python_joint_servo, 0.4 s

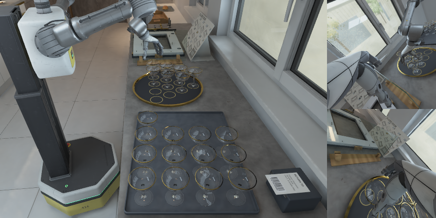R joints 108 34 -100 99 -110 50 -103, 584 69 157, 0 0 -100, 92 40 -1, 104, tips 9 -10 133, 25 112 135, 7 112 135, -11 113 131. L joints 11 95 19 127 110 -54 4, 517 348 384, 23 -21 -95, -71 63 -31, 104, tips 9 10 133, 25 -112 135, 6 -113 135, -11 -113 131. Torso joints 682. Base. Camera 227 -1237 704, 26 77 -58, 95 -32 0
right.servo_j([1.884, 0.597, -1.753, 1.728, -1.924, 0.871, -1.799])
right.gripper.move(0.104)
right.move_thumb(0.009, -0.010, 0.133)
right.move_index(0.025, 0.112, 0.135)
right.move_middle(0.007, 0.112, 0.135)
right.move_ring(-0.011, 0.113, 0.131)
left.servo_j([0.184, 1.661, 0.337, 2.220, 1.919, -0.948, 0.061])
left.gripper.move(0.104)
left.move_thumb(0.009, 0.010, 0.133)
left.move_index(0.025, -0.112, 0.135)
left.move_middle(0.006, -0.113, 0.135)
left.move_ring(-0.011, -0.113, 0.131)
torso.move(0.682)
base.move(0.000, 0.000, 0.000)

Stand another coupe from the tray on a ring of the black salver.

right.servo_j([1.883, 0.607, -1.755, 1.734, -1.925, 0.868, -1.802])
right.move_middle(0.006, 0.112, 0.135)
left.move_middle(0.007, -0.113, 0.135)
